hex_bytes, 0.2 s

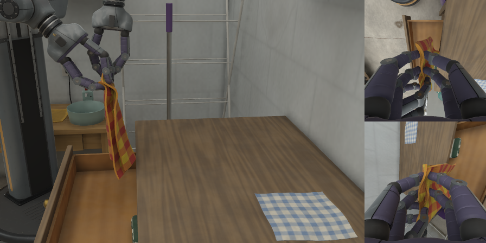R -201 288 990, 70 71 -9, -71 66 -25, 2, tips 22 -7 176, 22 13 176, -22 10 176, -22 -10 176. L -204 283 1077, -9 99 -12, 99 11 10, 2, tips 22 2 176, 22 -19 177, -22 -18 177, -22 3 176. Camera 1314, 1 38 93, 100 -1 0

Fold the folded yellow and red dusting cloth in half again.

800800800800800800FFF800800800800800800800800800800800800800800800800800800FFF800800800800800800800800800800800800
